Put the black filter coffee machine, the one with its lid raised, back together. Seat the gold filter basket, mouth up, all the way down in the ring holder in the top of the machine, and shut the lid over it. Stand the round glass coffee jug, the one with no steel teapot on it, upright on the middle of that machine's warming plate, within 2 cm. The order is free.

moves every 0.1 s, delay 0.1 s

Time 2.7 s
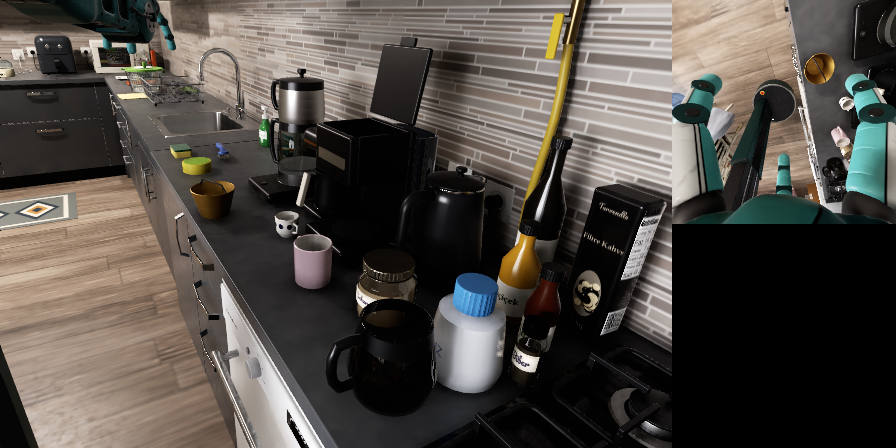C525 R385516529500600500596500472148t500416653i573542653m427542653e405500473

hold
R502503500500501501500t500506500i495497500m505497500
R505507500501502501500t500512500i490494500m510494500
R510517500503505503500t500511500i490494500m510494500
R515527500505508505500t500509500i491495500m509495500
R521538499507511507500t500506500i491495500m509495500
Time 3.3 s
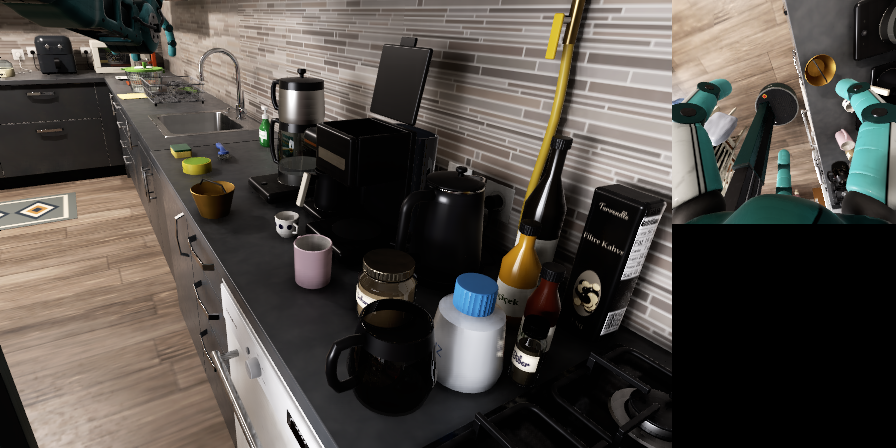C525 R389523529496600504594506466126t500428653i562536653m438536653e409509471

R526547498508513508500t500505500i491495500m509495500
R529553496510515509500t500505500i491495500m509495500
R530555494511517510500t500507500i491495500m509495500
R529555492511518510500t500508500i490495500m510495500
R529555490511518510500t500508500i490494500m510494500
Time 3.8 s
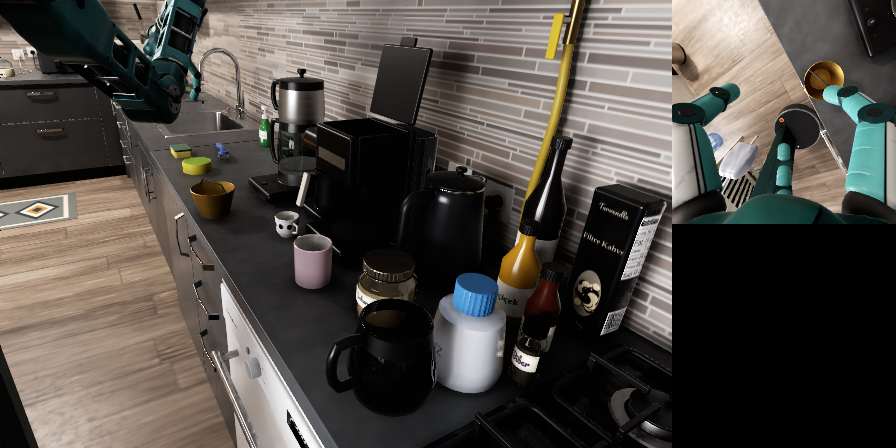C525 R403549528483595525578529444099t500438653i548528653m452528653e419540453

R529555489512519509500t500508500i490494500m510494500
R529554487513520509500t500508500i490494500m510494500
R527553486513521508500t500508500i490494500m510494500
R525552486513522508500t500508500i489494500m511494500
R521546488512521507500t500511500i489494500m511494500
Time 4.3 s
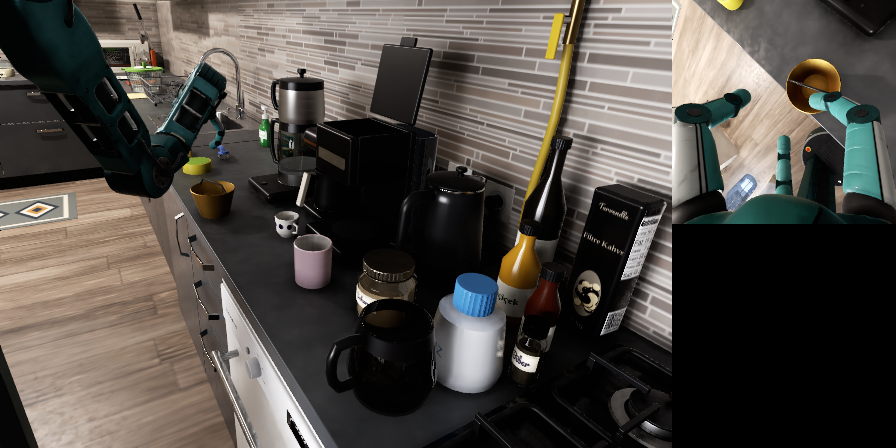C525 R418577522481584551547554430068t500451653i534519653m466519653e419562422

R516538492511519506500t500512500i490494500m510494500
R511527497509516505500t500512500i495497500m505497500
R506517499506511503500t500513499i496498499m504498499
R502508500504506501500t500502499i497498499m503498499
Rt500509497i486492494m514492494
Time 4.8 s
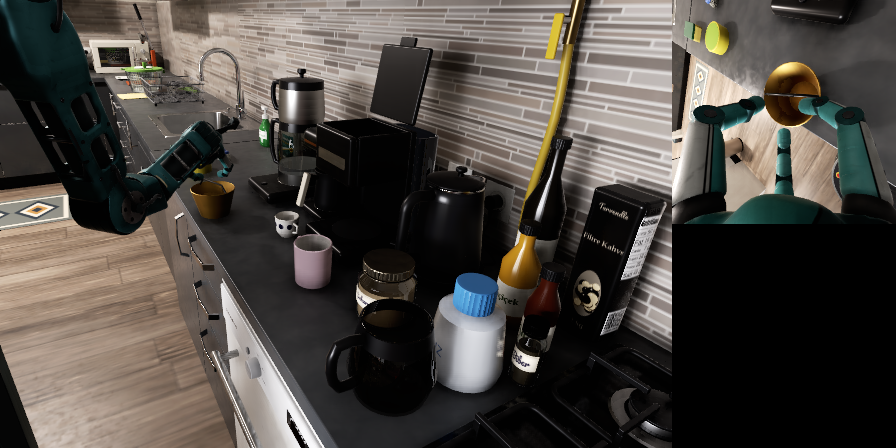C525 R423590521489574566525566429042t500468652i524514652m476514652e415567408

Rt500503500i499500500m501500500
hold
Rt500502502
R500503503t500502499i497498499m503498499
R500506506500499500500t500504499i494496498m506496498
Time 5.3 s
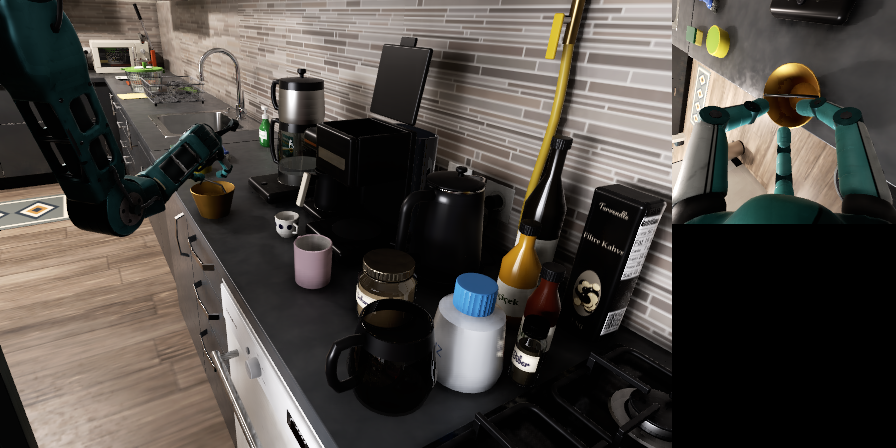C525 R423590521489574566525567430036t500472652i522513652m478513652e415567408

R500511510500498499500t500501500i501500500m499500500
R500515514
R499517516500499499500t500500501
R498516515i502501501m498501501
R498516514
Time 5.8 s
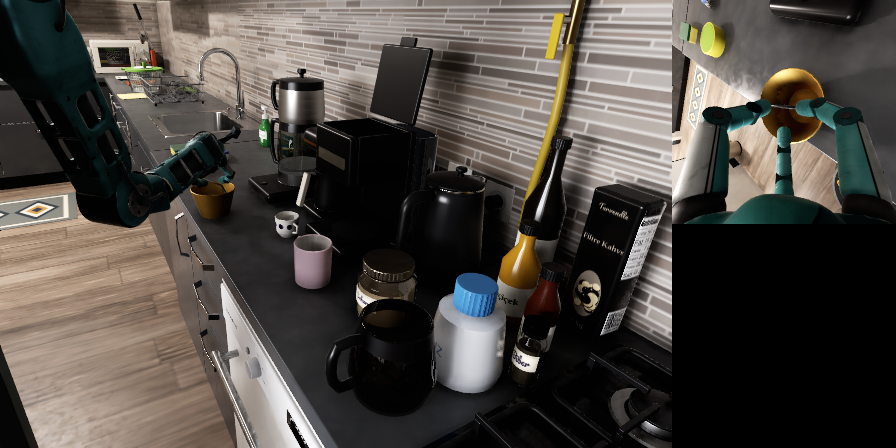C525 R423598528489574566527566430035t500474652i522513652m478513652e416565414

R498516514
R498514512
R499511510
R499508506
hold
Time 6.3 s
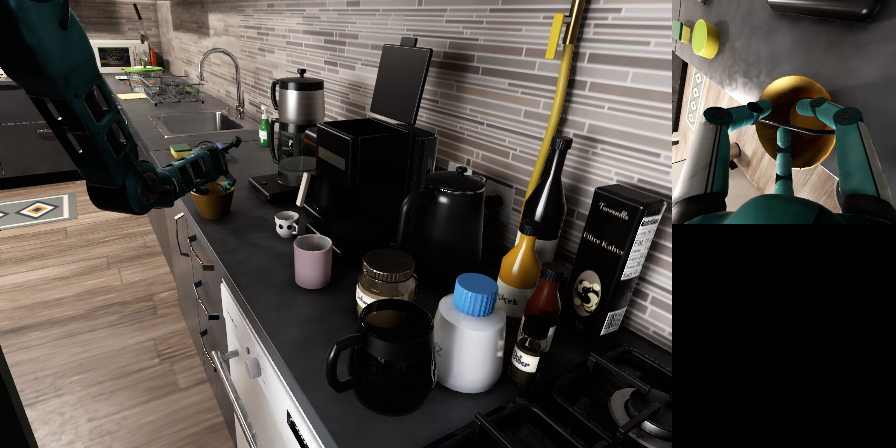C525 R422604534489574566527566430036t500474652i523513652m477513652e417563420

hold
Rt500501500
Rt500505500i496498500m504498500
R500500500
Rt500505500i496498500m504498500
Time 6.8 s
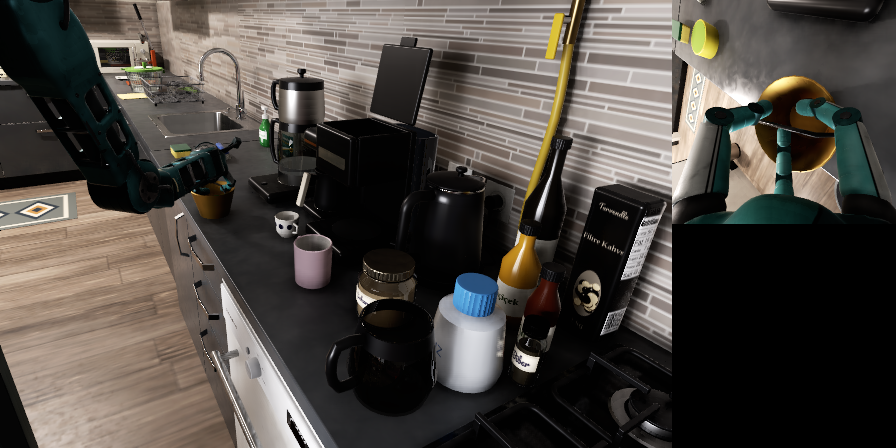C525 R422604534489574566527566430030t500478653i520512652m480512652e417563420

Rt500505500i496498500m504498500
Rt500505500i496498500m504498500
Rt500505500i496498500m504498500
Rt500505500i496497500m504498500
Rt500505500i496497500m504498500
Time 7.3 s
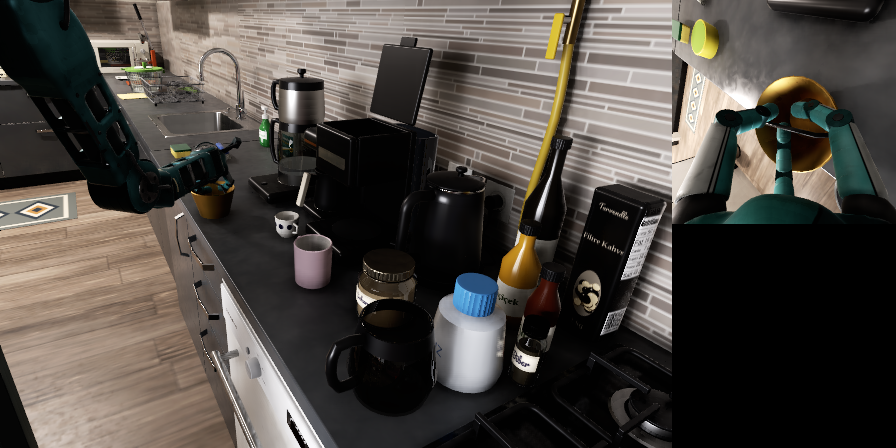C525 R422604534489574566527566430017t500485653i515509653m485509652e417563420

Rt500505500i496497500m504497500
Rt500505500i495497500m504497500
Rt500505500i495497500m505497500
Rt500505500i495497500m505497500
Rt500505500i495497500m505497500
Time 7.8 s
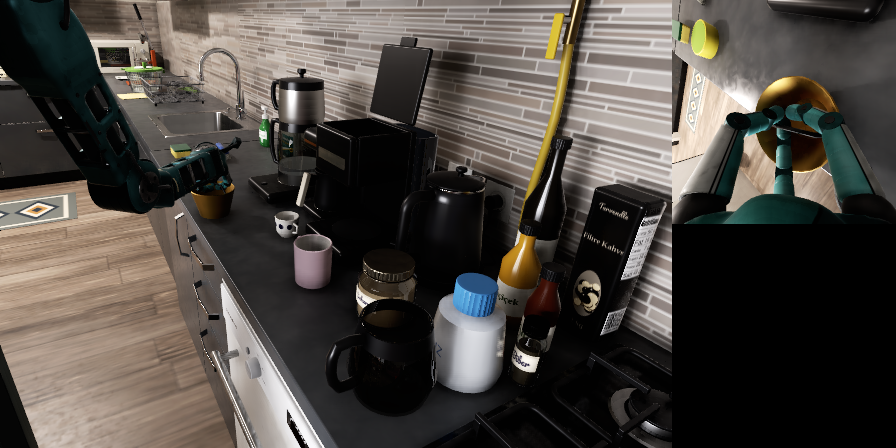C525 R422604534489574566527566430002t500492653i509505653m491505653e417563420

Ri495497500m505497500
R500497500t500504498i495497497m505497497
R500492500t500506497i493496496m507496496
R500484500i494497497m506497497
R500477500i493496497m507496497
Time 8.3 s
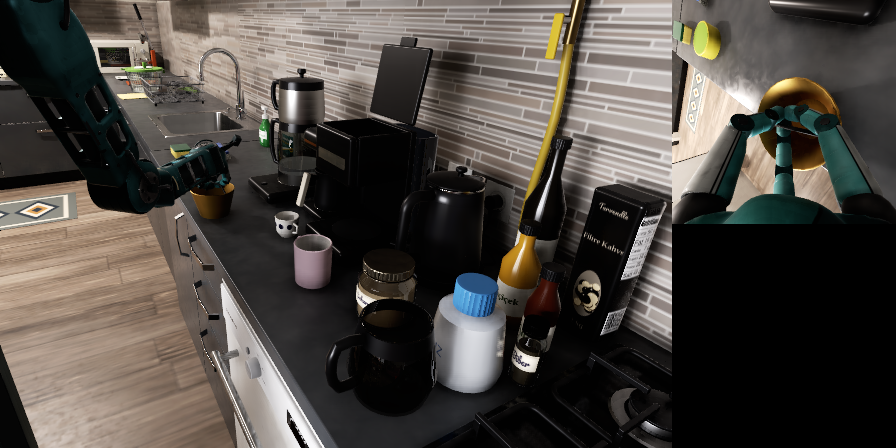C525 R422601534489574566527566430000t500493653i507504653m493504653e417563420

R500476500t500507497
R500482500i493496496
R500489500
Rt500508496i491495495m508495495
hold
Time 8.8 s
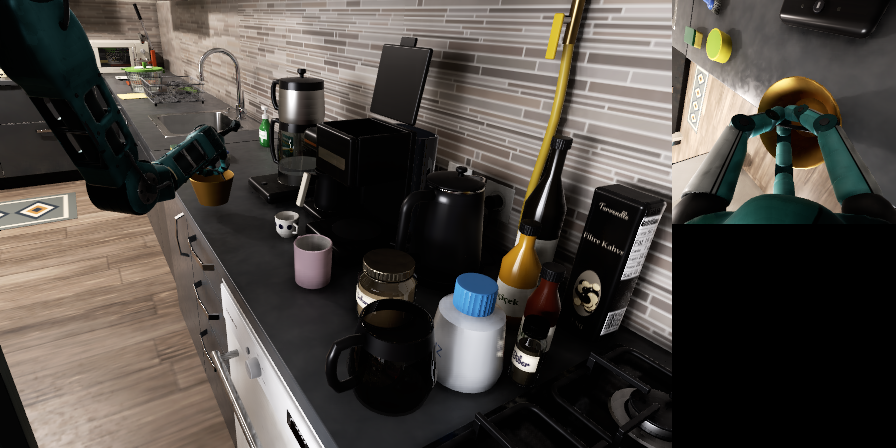C525 R422593534489574566527566430000t500494653i507504654m494504653e417563419

hold
R504496499
R508492499
R516484498500501500500
R523478496500503500500
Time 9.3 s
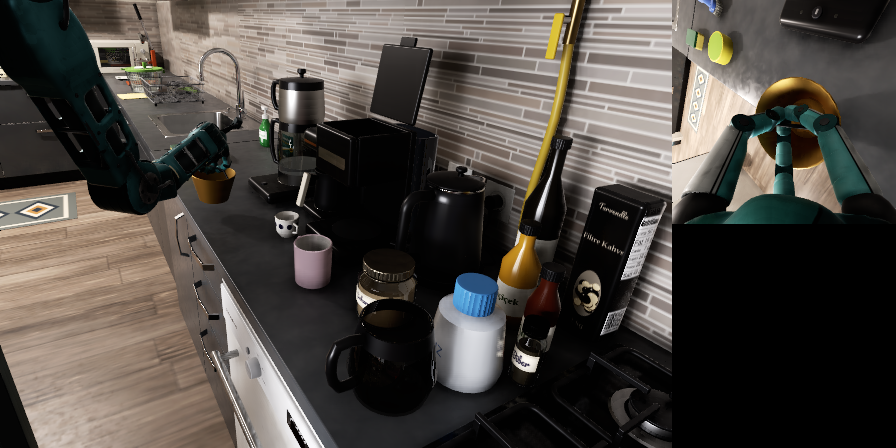C525 R425590534489574566527566430000t500494653i507504654m494504653e418563420

R531469495500504500500i490494494m508495495
R536462494500504500500t500508496
R539457493500505500500
R540455492499506500500
R540455491499506500500
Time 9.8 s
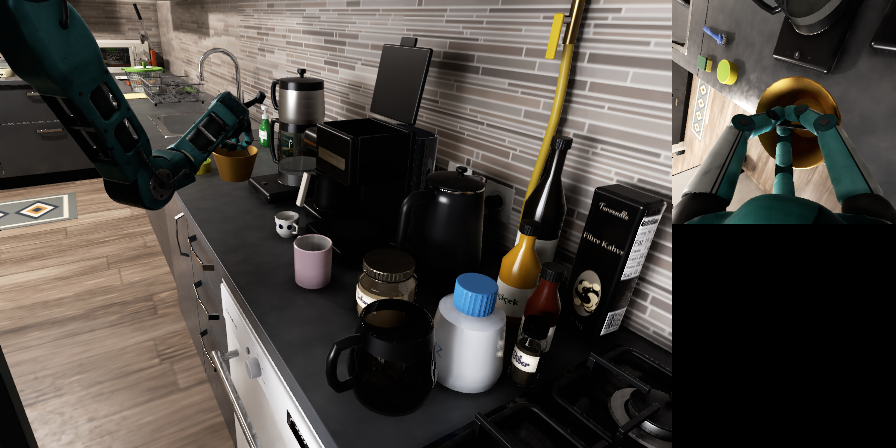C525 R444570531495574567521566428000t500494653i507504654m494503653e425561423

R539455490500507500500
R538455490500507500500
R539454489500508500500
R539454488500508500500
R539455487500509500500
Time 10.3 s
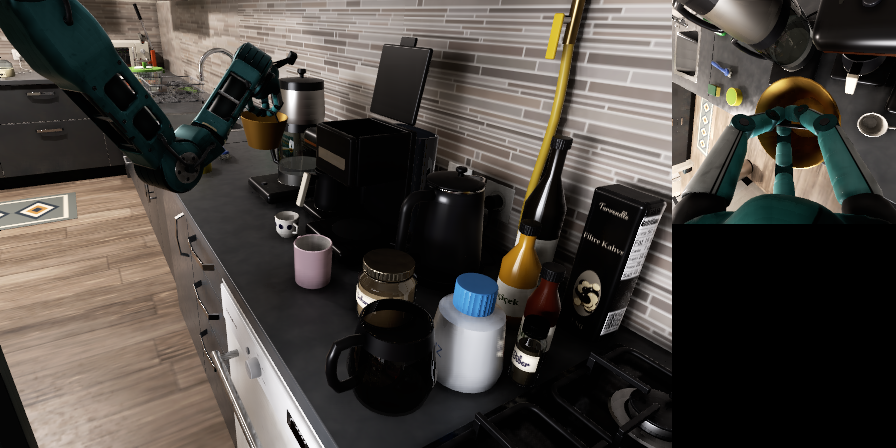C525 R465546526504574567511566426000t500494653i507504654m494503653e436554429

R539456485500509500500
R540458483500510499500
R542462480499511499500
R543467477500511500500
R545476472500512500500
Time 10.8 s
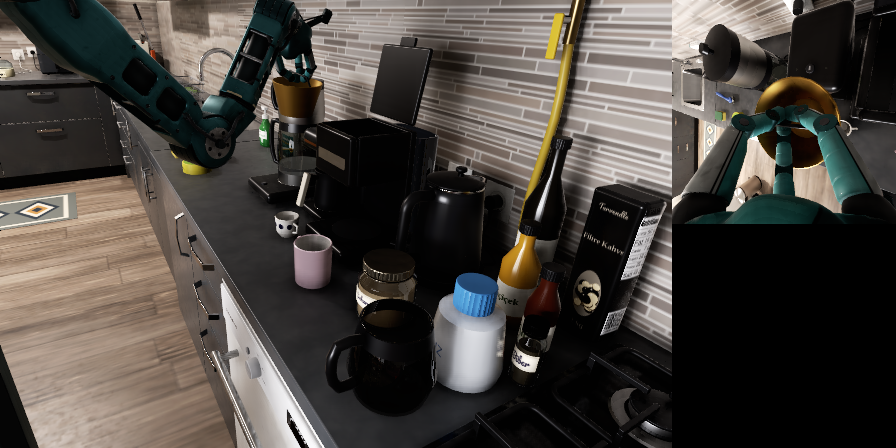C525 R487526517516574565497566425000t500494653i507504654m494503653e449545434

R547485468500513500500
R546495467500512500500
R542502468500511500500
R536507472500510499500
R530508476500509499500
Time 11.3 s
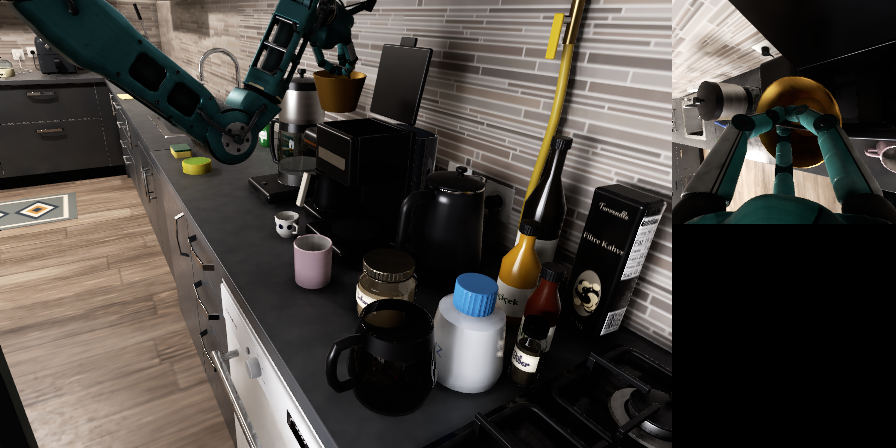C525 R511523501529574561482566427000t500494653i507504654m494503653e458543427

R525510482499507500500
R521511487499505500500
R517514495498503500500
R513517501496502501500
R508520503493501504500
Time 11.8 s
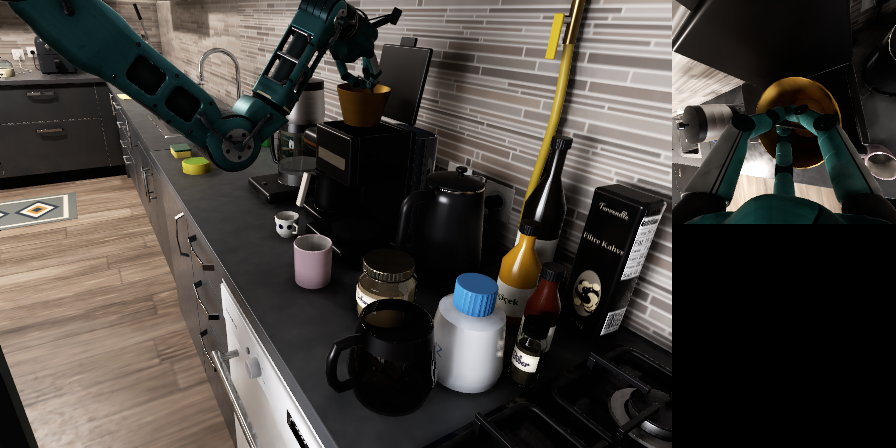C525 R522530496533576555476564427000t500494653i507504654m494503653e460544424

R503524503490500506500
R500525502489500507500
R500525501489500506500
R500524500491500505500
R500522500493500504500
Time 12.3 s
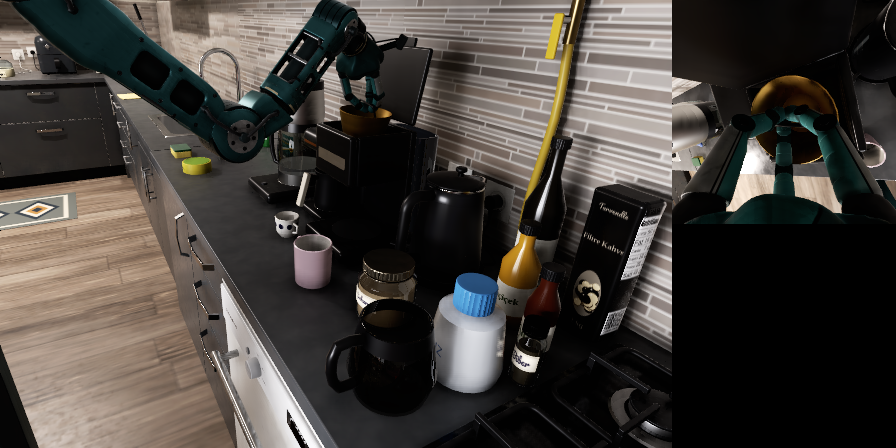C525 R522544496525588540470546417000t500494653i507504654m494503653e461541427

R500519500496500503500t500507497i491495495m507496496
R500516500497500502500t500506497i493496496m505497497
R500516500498500502500
R500515500
R500514500499500500500
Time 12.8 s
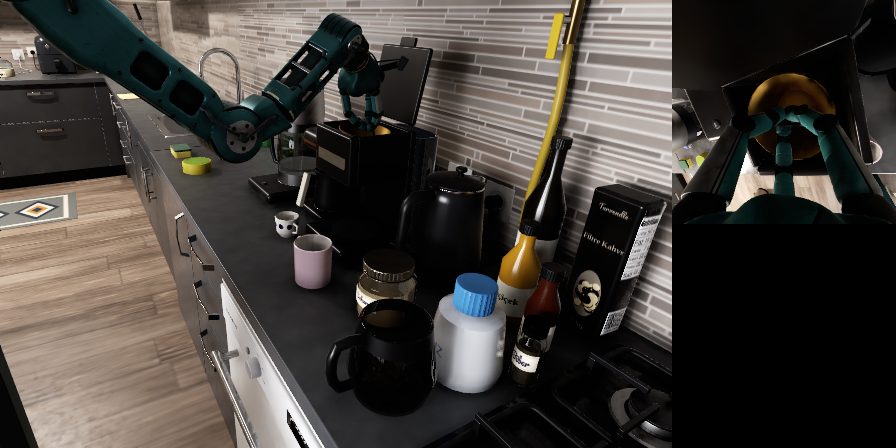C525 R522553496521591535468540414000t500494653i507504654m493504653e460542427

R500511499t500506497i493496496
R500506500500500500500t500501498i498499497m502499498
Rt500492499i505503498m494503499
Rt500486499i510506499m489506499
Rt500487500i510506500m489506500
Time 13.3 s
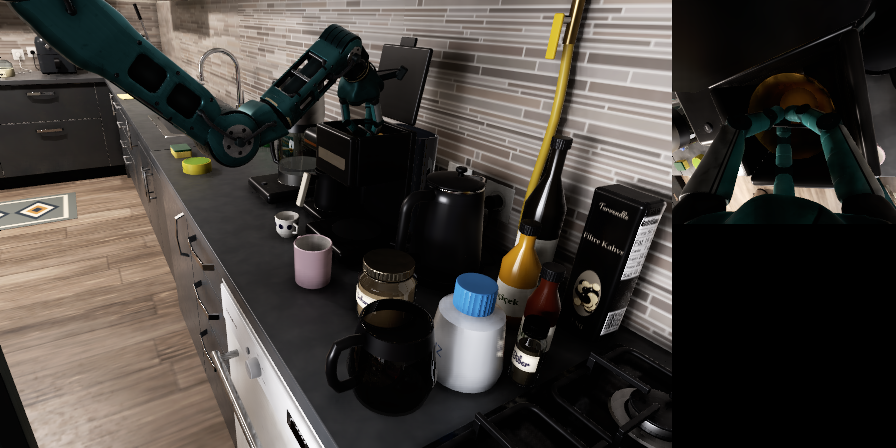C525 R522556496521591535468540414008t500487652i511506652m489506652e459543426

hold
hold
hold
hold
hold
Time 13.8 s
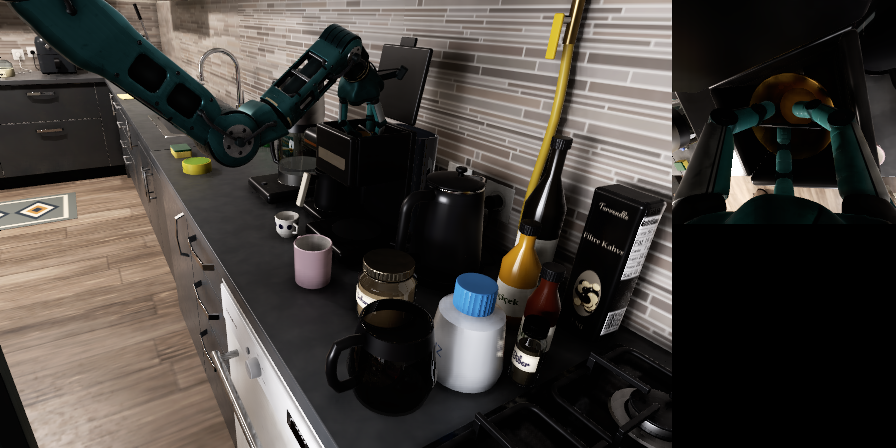C525 R522556496521591535468540414026t500479653i518510652m482511653e459543426

R497494497t500495500i505503500m496502500
R495488495t500489500i509505500m491505500
R493480492t500485500i513508500m487508500
R493474491499499499500t500483500i516509500m484509500
R495475495499496495500t500482500i517510500m484509500
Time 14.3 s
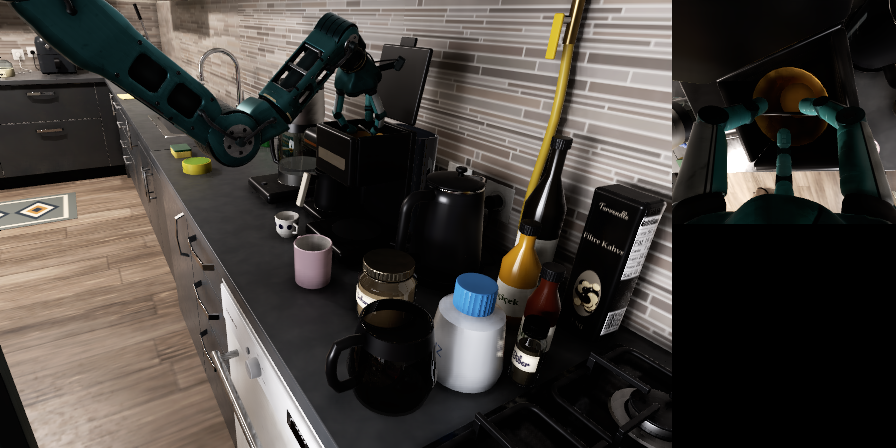C525 R520548493522591535469540414054t500464653i530517653m470517653e459542426

R497480500499494492500t500482500i517510500m483510500
R498484504498492490500t500482500i516509500m483510500
R499484506497491488500t500482500i516509500m483510500
R500484507497490486500t500482499i516509499m484509499
R499484507497489485500t500482499i517510499m484509499
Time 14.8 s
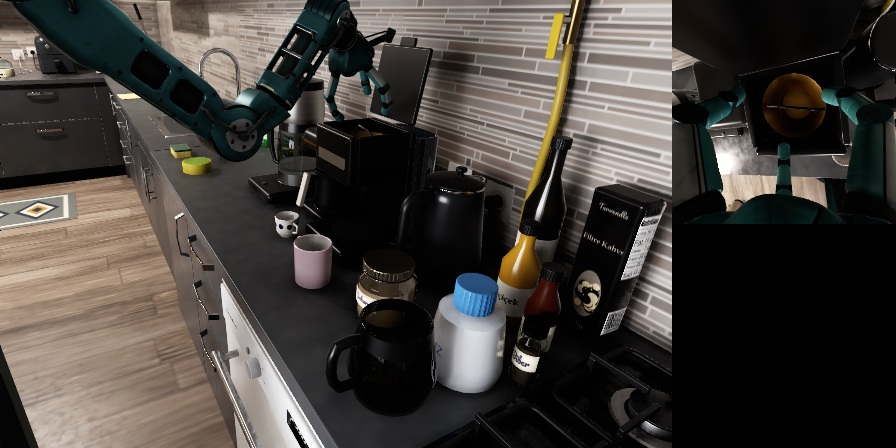C525 R519538495534587536490542410110t500436653i554531653m445532653e460541428

R499484507498489485500t500481499i517510499m484509499
R499484507498489485500t500486500i514508500m487508500
R499485507497489484500
R499485507497489484500t500497500
R499486508497489483500
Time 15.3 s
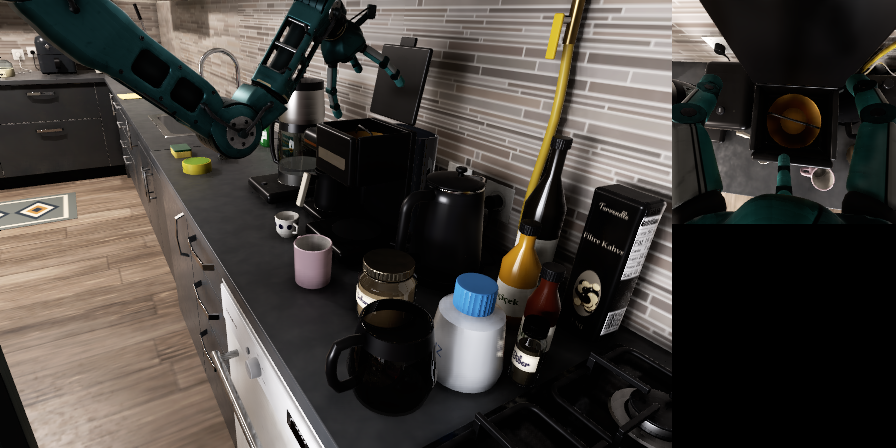C525 R519530499550576541520536409148t500416652i574542652m427542653e459540430

R500485508497489483500
R500486508497489484500
R501485508498489484500
R501486508498490485500
R503486508498490486500
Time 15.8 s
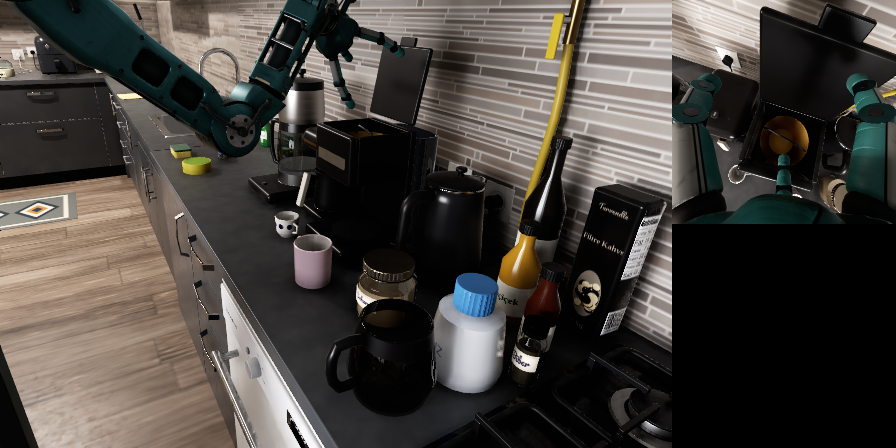C525 R519522503562561550546522414148t500415652i573542652m427542653e458540431

R505487508498491487500
R507488508498492488500
R509490509498493491500
R512493510498494493500
R518498511499497496500
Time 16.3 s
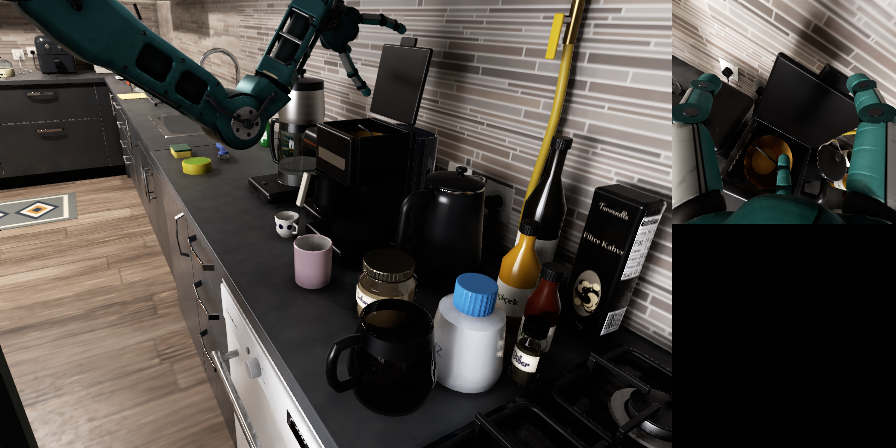C525 R523516508565550557561509421148t500415652i573542652m427542653e461536432

R523502513500498498500
R522506512500499499500
R518510509
R511513505
R503515501
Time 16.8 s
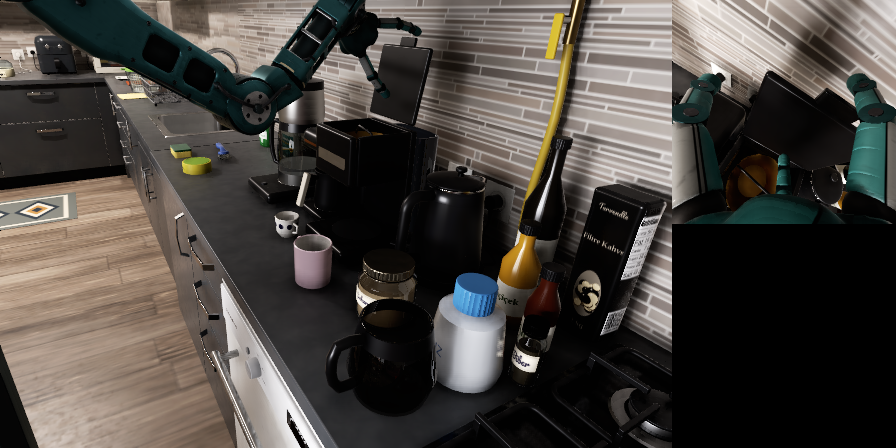C525 R533520514565549558563508422148t500415652i573542652m427542653e465531433

R493509496
R486502493
R481501490i497498501
R478502488i496498502
R474504486i495497502
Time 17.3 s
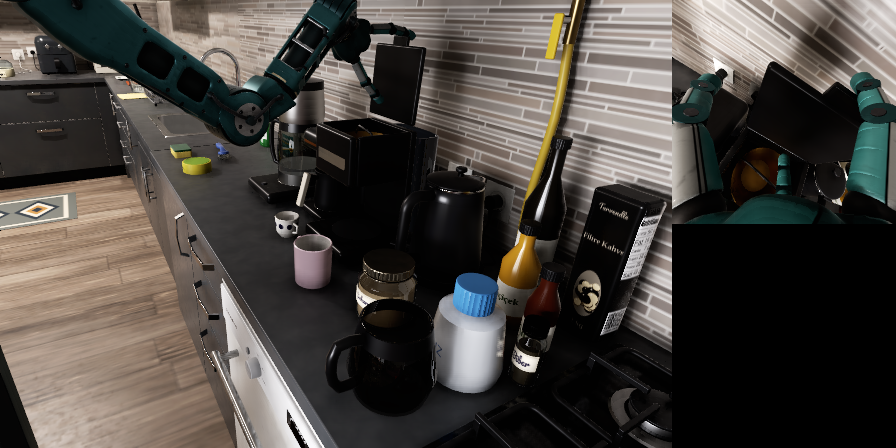C525 R526521510566548558563507423148t500415652i576544651m427542653e461537431

R469506484
R464511481i494497503
R460516479i494496503
R459522478
R460527479i493496503
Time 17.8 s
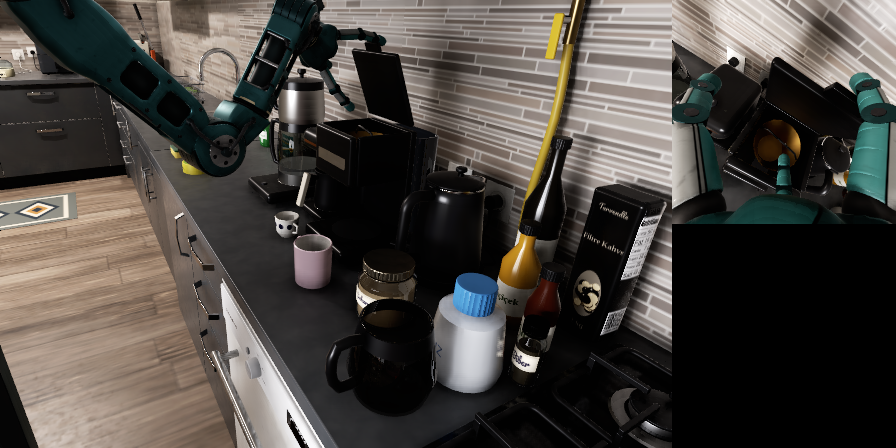C525 R507526499566548558563507422148t500415652i574543652m427542653e449551425

R462532480
R465534482
R469537484
R473539486i502501499
R479538489i503502499
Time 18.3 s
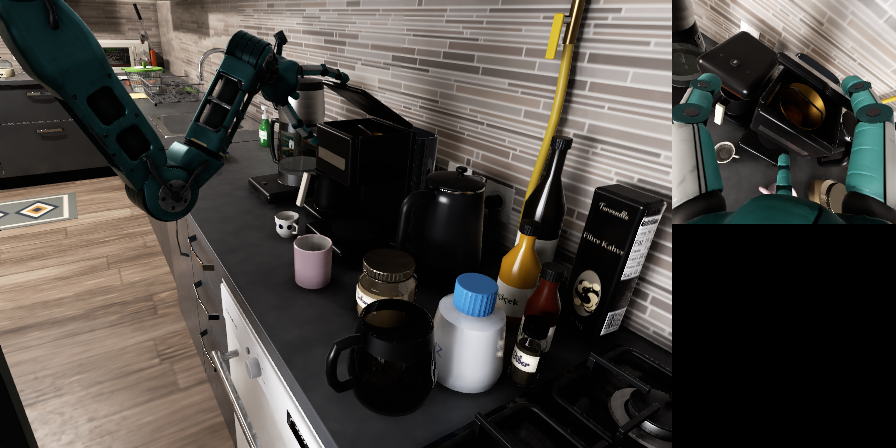C525 R491545490566549558563508422148t500415652i569540654m427542653e431564410

R486534493
R492528496i502501499
R496521497
R498516498
R498513499
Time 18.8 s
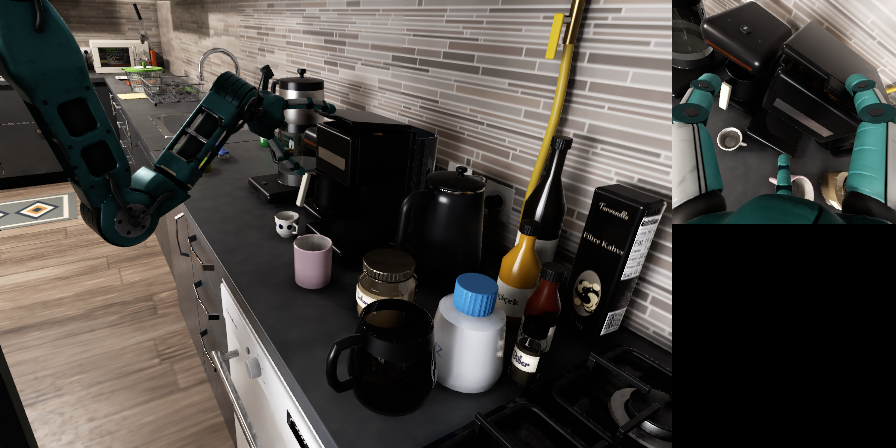C525 R486558487565549558563508422148t500415652i573542652m427542653e421568401

R498509499
R499505500
R500502500
R500502500
R500502500
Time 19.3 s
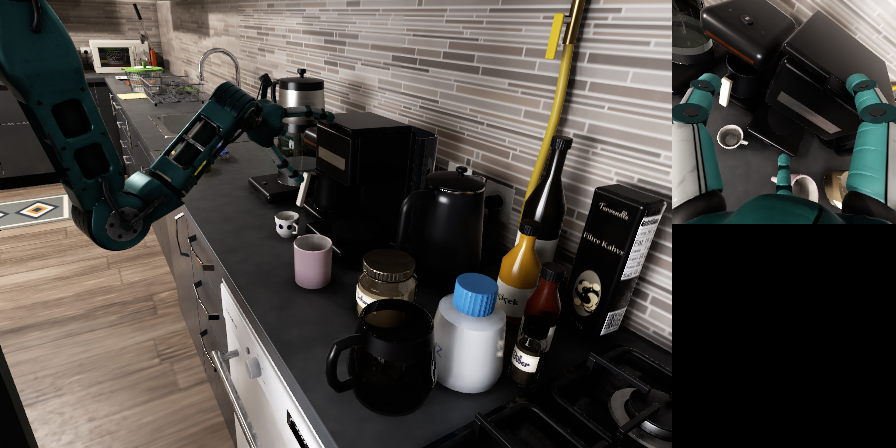C525 R486561487565549558563508422148t500415652i573542652m427542653e420568400

R500502500
R500502500
R500503500
hold
R500501500
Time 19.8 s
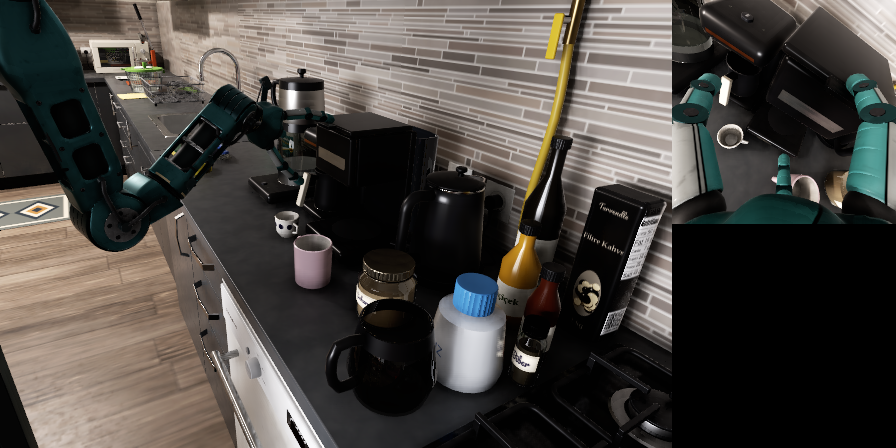C525 R486562487565549558563508422148t500415652i573542652m427542653e419568399

R500501500
R500502500
hold
hold
hold
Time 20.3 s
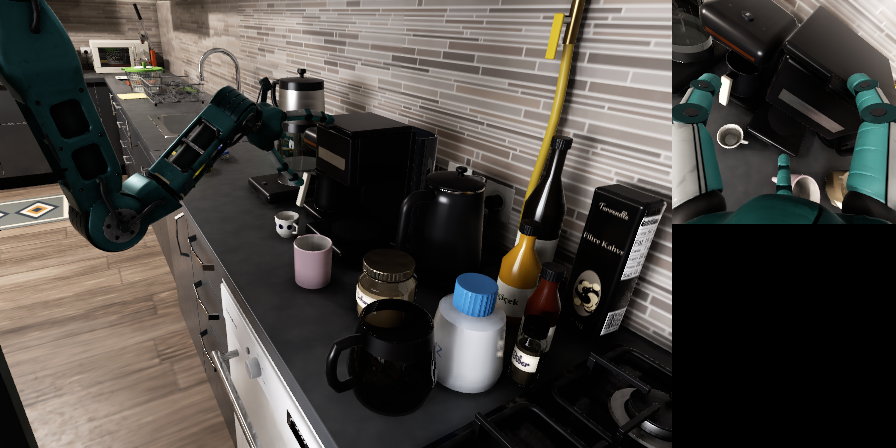C525 R485562487566549558563507422148t500415652i574543652m427542653e419568399

R497496498i499499501
R493491495500500500500t500504500m502499500
R489486488497499497500t500509501m507496500
R488486479493497494500t500512500m510494500
R491495466488496491500t500510500m509495500
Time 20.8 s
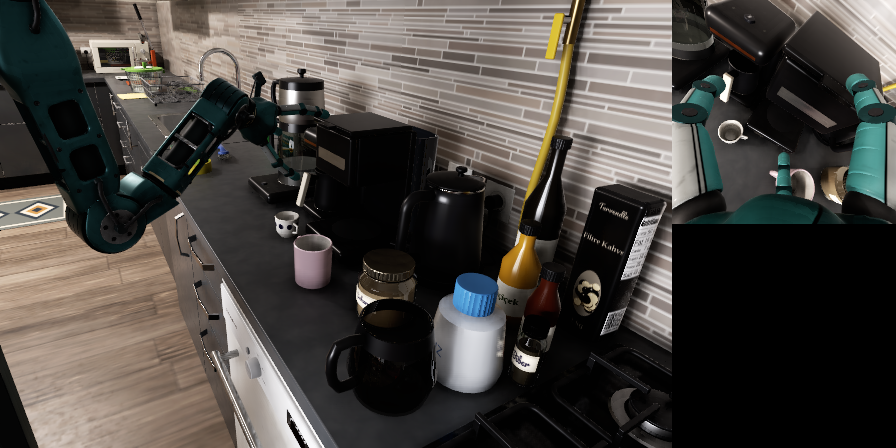C525 R482558482566549557565501424141t500424653i573542653m434538653e418569397

R497506454484496488500t500508500m509495500
R502514446482496489500t500505500m509495500
R505519443482497490500t500504500m509495500
R506522442482498492500t500504500m509495500
R506523442482500493500t500505500m509495500
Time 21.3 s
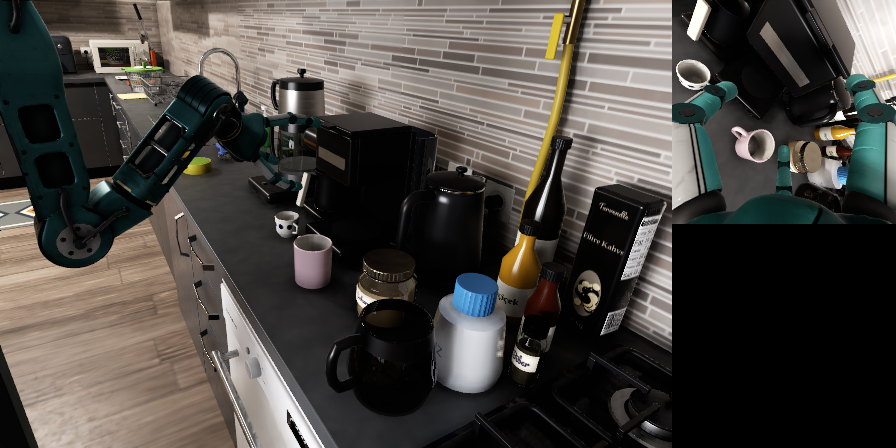C525 R483565455572550547566467433125t500434653i573542653m447531653e408569388

R506522442482500494500t500505500m509495500
R506522443482500495500t500505500m509495500
R506521442483501495500t500505500m510494500
R505521442483501495500t500504500m510494500
R505521441482501496500t500504500m510494500
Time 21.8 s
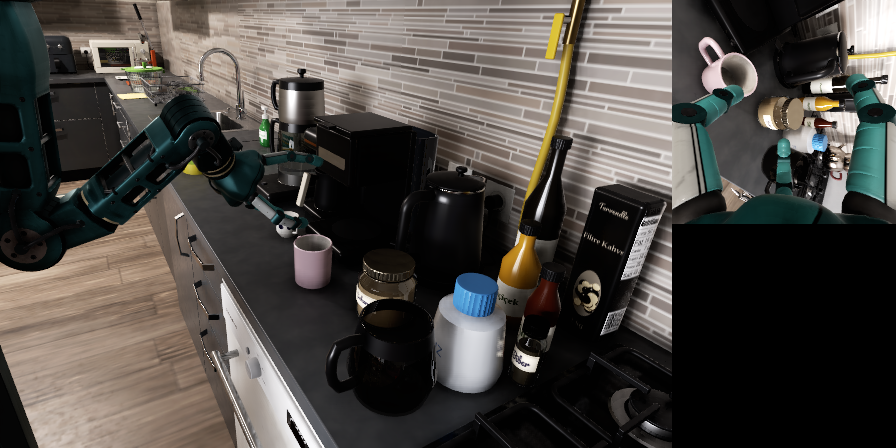C525 R487576424578554532562442447109t500441653i573542653m461523653e397569387

R505520441482501497500t500504500m510494500
R504519441482501498500t500505500m505497500
R504518441482500498500t500505500m505497500
R504517440482500499500t500505500
R504516439482499499500t500505500
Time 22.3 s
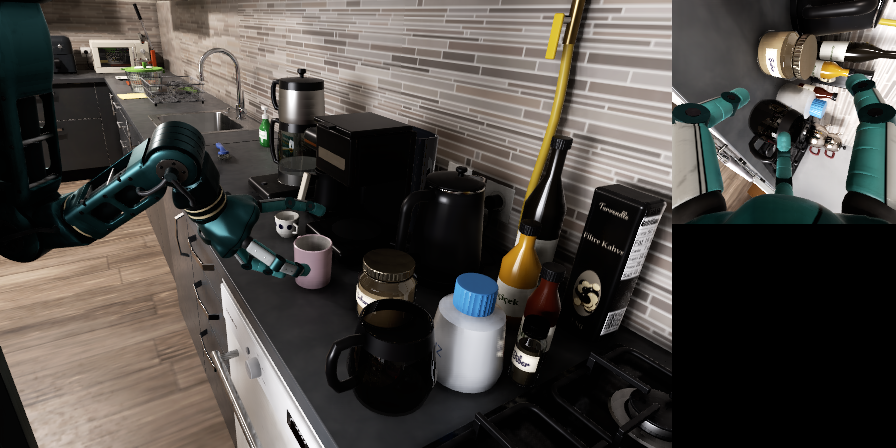C525 R490586393581557515558425469097t500448653i573542653m470517653e395568392

R504516439482498500500t500505500
R504516441482497502500t500509500
R504514450484495504500t500511500
R505511460486493505500t500512500
R506508473489494504500t500501499i496498501m503499499
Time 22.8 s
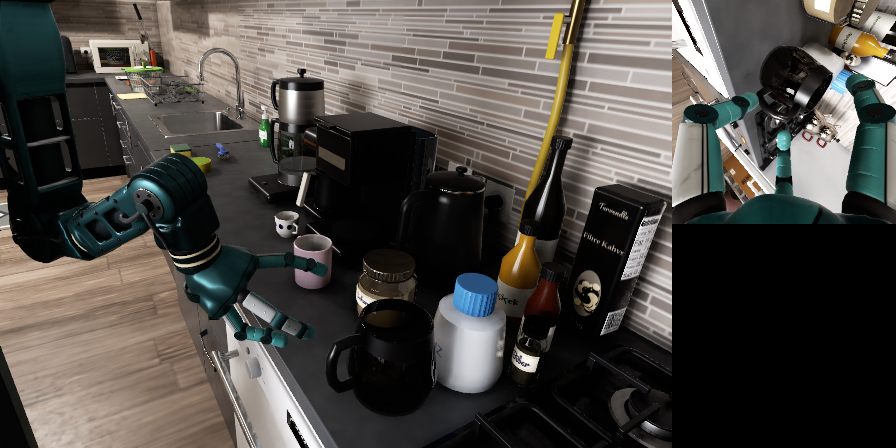C525 R492593366578562506562422496088t500461653i573542653m471517653e405569391

R504505484493496503500t500503498i489494502m507496497
R502502493t500504500i496498500m500500499
R500500498499500501500t500504501i495497499
R500500500t500503501i494496498
Ri492496499
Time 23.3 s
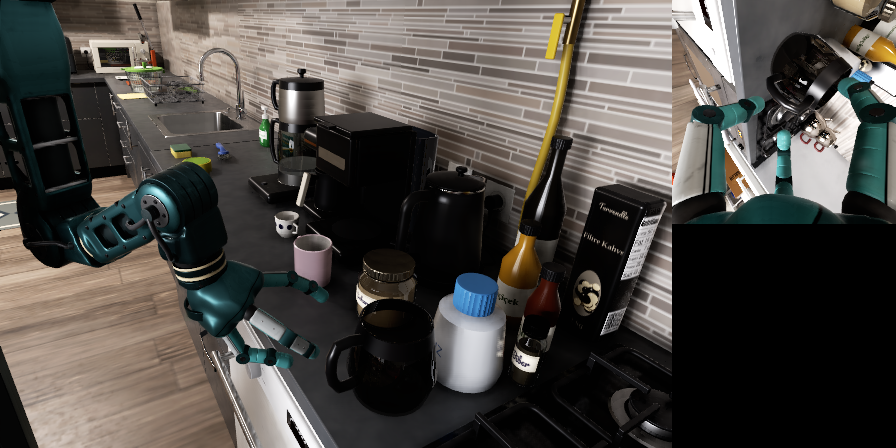C525 R493594361576564505564423503077t500465653i563537653m472516652e408569390

Ri491495500m499501501
Rt500501500i490494500
Ri490494500
Ri491495500
Ri490494500
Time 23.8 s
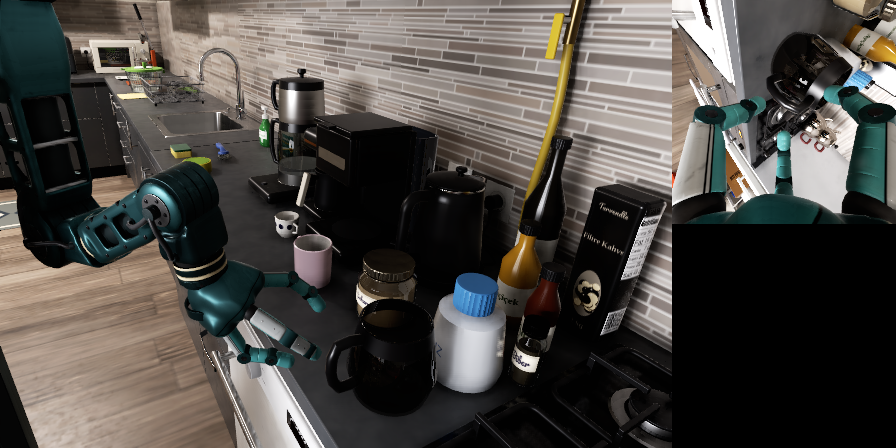C525 R493594361576564505564424503066t500467653i549528653m471517653e408569389

Ri490494500
Ri490494500
Ri490494500
Ri489494500
R502502500t500503499i497498499m503498499
